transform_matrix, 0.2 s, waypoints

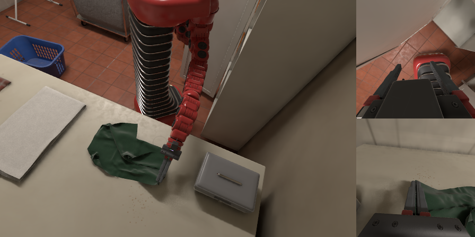R -360 -860 963, -64 -64 -43, -71 71 0, 2. L 407 169 697, 0 0 -100, 0 -100 0, 80. Camera -451 -1032 1750, 29 45 -84, 92 -38 12
right matrix: -0.305 -0.708 -0.637 -0.360 -0.307 0.706 -0.638 -0.860 0.902 0.001 -0.432 0.963; gripper: 0.002
left matrix: 1.000 0.000 -0.002 0.407 0.000 -1.000 0.002 0.169 -0.002 -0.002 -1.000 0.697; gripper: 0.080

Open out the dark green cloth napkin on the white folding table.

right matrix: -0.273 -0.714 -0.645 -0.367 -0.281 0.700 -0.656 -0.870 0.920 0.003 -0.392 0.931; gripper: 0.003
left matrix: 1.000 0.000 -0.002 0.407 0.000 -1.000 0.001 0.169 -0.002 -0.001 -1.000 0.697
